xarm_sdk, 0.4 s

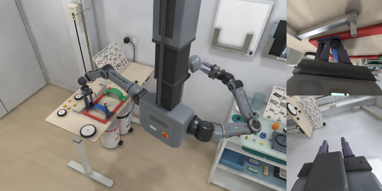R 512 28 1335, 9 99 6, 1 -6 100, 44. L -53 760 936, -16 -47 -87, 94 -33 0, 29. Base. Camera -818 -484 2228, 58 48 -66, 63 -77 -1
right.set_servo_cartesian([512.4, 27.6, 1335.1, 86.4, -1.2, 174.8])
right.set_gripper_position(402)
left.set_servo_cartesian([-52.6, 759.6, 936.0, 179.7, 30.1, 70.5])
left.set_gripper_position(260)
base.move(0.0, 0.0, 0.0)

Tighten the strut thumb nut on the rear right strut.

right.set_servo_cartesian([512.3, 27.6, 1335.0, 86.4, -1.3, 174.8])
left.set_servo_cartesian([-53.7, 759.8, 936.0, 179.8, 30.1, 52.0])
left.set_gripper_position(0)
base.move(0.0, 0.1, 0.0)
